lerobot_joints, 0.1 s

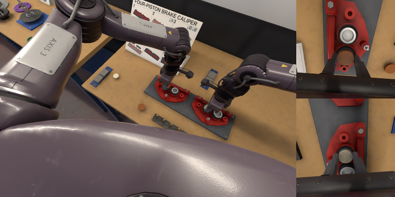R joints 97 56 -120 117 -67 -7 81, 392 -245 76, 0 -1 -100, 92 -39 1, 33. L joints 95 1 -118 77 -64 10 55, 485 -24 75, 0 0 -100, -92 38 0, 40. Torso joints 822. Base. Camera 115 10 651, 42 8 -90, 19 -98 0
{"right_j1.pos": 97.2, "right_j2.pos": 56.4, "right_j3.pos": -120.0, "right_j4.pos": 116.6, "right_j5.pos": -66.8, "right_j6.pos": -7.5, "right_j7.pos": 80.7, "right_grip.pos": 30, "left_j1.pos": 94.9, "left_j2.pos": 1.4, "left_j3.pos": -117.8, "left_j4.pos": 77.5, "left_j5.pos": -63.8, "left_j6.pos": 10.4, "left_j7.pos": 54.9, "left_grip.pos": 36, "t1.pos": 821.9, "forward.pos": 0.0, "left.pos": 0.0, "turn_left.pos": 0.0}

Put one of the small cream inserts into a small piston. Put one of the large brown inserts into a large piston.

{"right_j1.pos": 97.0, "right_j2.pos": 56.5, "right_j3.pos": -120.0, "right_j4.pos": 116.6, "right_j5.pos": -66.6, "right_j6.pos": -7.6, "right_j7.pos": 80.7, "right_grip.pos": 45, "left_j1.pos": 94.8, "left_j2.pos": 1.4, "left_j3.pos": -117.8, "left_j4.pos": 77.6, "left_j5.pos": -63.7, "left_j6.pos": 10.3, "left_j7.pos": 55.1, "left_grip.pos": 50, "t1.pos": 821.7, "forward.pos": 0.0, "left.pos": 0.1, "turn_left.pos": 0.0}
